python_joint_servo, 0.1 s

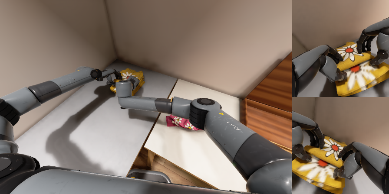R joints 64 6 -82 70 11 -75 118, 629 168 841, 31 21 -93, 91 -35 22, 41, tips 17 20 123, 26 76 124, 6 78 124, -15 74 121. L joints 40 68 -52 90 95 -25 -1, 665 263 845, 11 -38 -92, -91 33 -24, 41, tips 17 -19 124, 26 -76 125, 6 -77 125, -15 -75 121. Torso joints 623. Base. Camera 125 8 1371, 62 7 -78, 11 -99 0
right.servo_j([1.125, 0.099, -1.435, 1.216, 0.195, -1.311, 2.067])
right.gripper.move(0.041)
right.move_thumb(0.017, 0.020, 0.123)
right.move_index(0.026, 0.076, 0.124)
right.move_middle(0.006, 0.078, 0.124)
right.move_ring(-0.015, 0.074, 0.121)
left.servo_j([0.700, 1.181, -0.914, 1.574, 1.659, -0.438, -0.018])
left.gripper.move(0.041)
left.move_thumb(0.017, -0.019, 0.124)
left.move_index(0.026, -0.076, 0.125)
left.move_middle(0.006, -0.077, 0.125)
left.move_ring(-0.015, -0.075, 0.121)
torso.move(0.623)
base.move(0.000, 0.000, 0.000)

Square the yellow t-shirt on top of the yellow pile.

right.servo_j([1.126, 0.094, -1.451, 1.202, 0.170, -1.309, 2.080])
right.gripper.move(0.034)
right.move_thumb(0.017, 0.025, 0.123)
right.move_index(0.026, 0.072, 0.124)
right.move_middle(0.006, 0.075, 0.124)
right.move_ring(-0.015, 0.071, 0.121)
left.servo_j([0.692, 1.171, -0.906, 1.567, 1.666, -0.423, -0.039])
left.gripper.move(0.039)
left.move_thumb(0.017, -0.020, 0.124)
left.move_index(0.026, -0.075, 0.125)
left.move_ring(-0.015, -0.072, 0.121)
